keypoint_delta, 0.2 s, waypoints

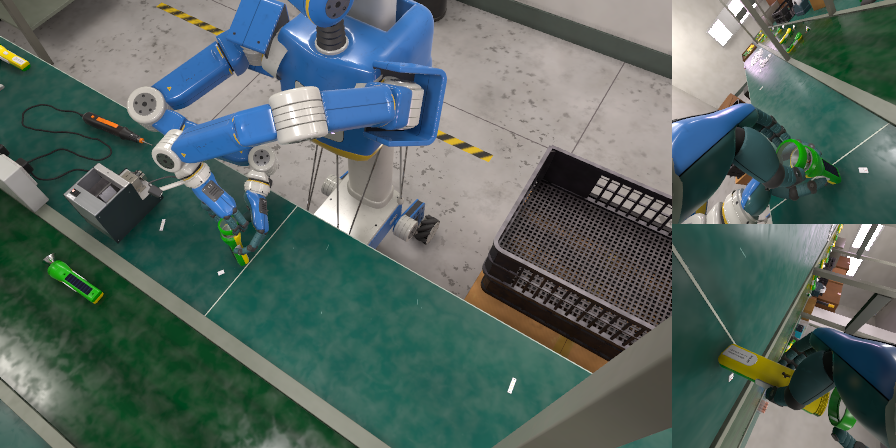R -315 1170 646, -73 48 -50, 57 2 -82, 31, tips 15 23 124, 20 69 125, 4 69 125. L -315 1072 646, 0 100 0, -83 0 56, 45, tips 16 -16 124, 21 -75 126, 4 -76 125. Base. Camera 2023, -4 86 51, 100 5 0

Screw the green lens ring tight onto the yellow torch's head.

R500500500509500488492499512t503532489i500479493m500489496 L500502500512500492488500508t502479496i499513497m500508498 B500500500
